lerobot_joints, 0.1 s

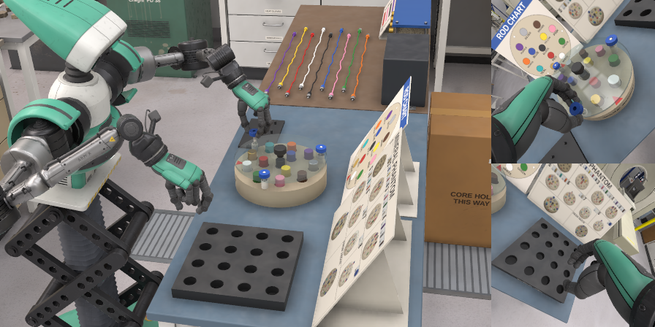R joints 103 92 -69 126 84 -80 33, 433 -342 181, 0 0 -100, 100 1 0, 31, tips 15 24 124, 23 70 125, 6 70 125, -10 40 66, -22 39 59. L joints 79 56 -57 124 64 -83 43, 480 135 111, 0 0 -100, -94 33 0, 22, tips 15 -28 125, 24 -64 126, 6 -65 125, -10 -41 61, -22 -40 55. Torso joints 231. Base. Camera 849 -1539 1039, -20 83 -52, 98 20 -5
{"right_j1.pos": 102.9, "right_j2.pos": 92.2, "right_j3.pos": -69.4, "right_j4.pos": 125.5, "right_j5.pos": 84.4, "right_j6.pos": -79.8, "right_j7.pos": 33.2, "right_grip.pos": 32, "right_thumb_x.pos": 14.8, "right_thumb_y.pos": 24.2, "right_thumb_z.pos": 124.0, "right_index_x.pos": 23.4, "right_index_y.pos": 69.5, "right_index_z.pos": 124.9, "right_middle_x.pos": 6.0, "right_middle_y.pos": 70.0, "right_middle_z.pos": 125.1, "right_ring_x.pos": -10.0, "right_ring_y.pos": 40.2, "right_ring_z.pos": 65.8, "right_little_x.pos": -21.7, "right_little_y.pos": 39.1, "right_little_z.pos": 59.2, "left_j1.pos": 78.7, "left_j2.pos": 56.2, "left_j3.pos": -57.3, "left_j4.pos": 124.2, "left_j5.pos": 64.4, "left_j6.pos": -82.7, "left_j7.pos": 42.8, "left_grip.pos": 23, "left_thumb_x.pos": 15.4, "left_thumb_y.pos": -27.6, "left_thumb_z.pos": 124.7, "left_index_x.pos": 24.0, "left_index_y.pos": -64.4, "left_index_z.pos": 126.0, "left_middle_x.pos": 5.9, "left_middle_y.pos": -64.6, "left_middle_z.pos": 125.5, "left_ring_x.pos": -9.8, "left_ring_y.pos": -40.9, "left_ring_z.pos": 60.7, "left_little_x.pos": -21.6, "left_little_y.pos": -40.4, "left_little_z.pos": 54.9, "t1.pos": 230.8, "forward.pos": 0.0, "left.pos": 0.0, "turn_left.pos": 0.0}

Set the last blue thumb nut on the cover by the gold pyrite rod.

{"right_j1.pos": 103.0, "right_j2.pos": 92.2, "right_j3.pos": -69.4, "right_j4.pos": 125.5, "right_j5.pos": 84.4, "right_j6.pos": -79.8, "right_j7.pos": 33.3, "right_grip.pos": 31, "right_thumb_x.pos": 15.1, "right_thumb_y.pos": 24.5, "right_thumb_z.pos": 124.1, "right_index_x.pos": 23.4, "right_index_y.pos": 69.4, "right_index_z.pos": 125.0, "right_middle_x.pos": 6.0, "right_middle_y.pos": 69.8, "right_middle_z.pos": 125.1, "right_ring_x.pos": -10.0, "right_ring_y.pos": 40.3, "right_ring_z.pos": 65.8, "right_little_x.pos": -21.5, "right_little_y.pos": 39.1, "right_little_z.pos": 59.1, "left_j1.pos": 77.9, "left_j2.pos": 56.6, "left_j3.pos": -57.6, "left_j4.pos": 124.5, "left_j5.pos": 63.7, "left_j6.pos": -81.9, "left_j7.pos": 42.9, "left_grip.pos": 7, "left_thumb_x.pos": 15.7, "left_thumb_y.pos": -32.0, "left_thumb_z.pos": 123.8, "left_index_x.pos": 23.4, "left_index_y.pos": -59.6, "left_index_z.pos": 124.9, "left_middle_x.pos": 5.8, "left_middle_y.pos": -63.5, "left_middle_z.pos": 125.0, "left_ring_x.pos": -9.9, "left_ring_y.pos": -40.8, "left_ring_z.pos": 60.8, "left_little_x.pos": -21.3, "left_little_y.pos": -40.4, "left_little_z.pos": 55.0, "t1.pos": 230.8, "forward.pos": 0.0, "left.pos": 0.1, "turn_left.pos": 0.0}
